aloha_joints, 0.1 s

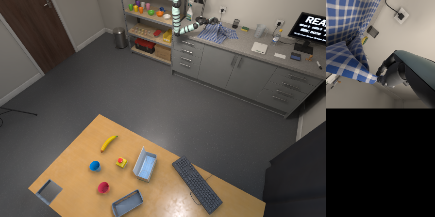R joints -22 0 125 -15 -33 -83, 501 246 278, 100 -4 3, 4 100 0, 0, tips 12 42 123, 21 52 125, 5 45 62, -12 43 56, -28 41 51. Torso joints 317. Base. Camera 985 -2037 1442, -30 51 -80, 87 50 0
[-0.388, -0.001, 2.178, -0.264, -0.570, -1.440, 0.00, 0.012, 0.042, 0.123, 0.021, 0.052, 0.125, 0.005, 0.045, 0.062, -0.012, 0.043, 0.056, -0.028, 0.041, 0.051, 0.317, 0.000, 0.000, 0.000]

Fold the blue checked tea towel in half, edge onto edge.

[-0.388, 0.002, 2.176, -0.264, -0.569, -1.441, 0.00, 0.017, 0.052, 0.120, 0.020, 0.041, 0.120, 0.005, 0.045, 0.062, -0.012, 0.043, 0.056, -0.028, 0.041, 0.051, 0.317, -0.037, -0.012, 0.000]
